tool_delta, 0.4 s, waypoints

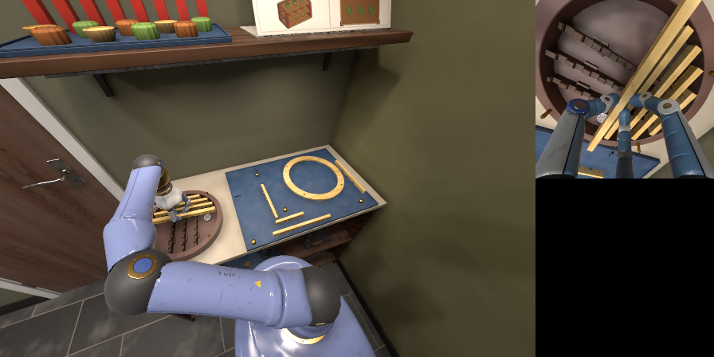R -345 605 379, 0 100 0, -25 0 97, 16, tips 0 -17 146, 13 8 145, -13 8 145. Base. Camera 1530, 0 73 69, 100 0 0

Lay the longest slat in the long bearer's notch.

R499501528501500500496t500504499i501498500m500497499 B500500500
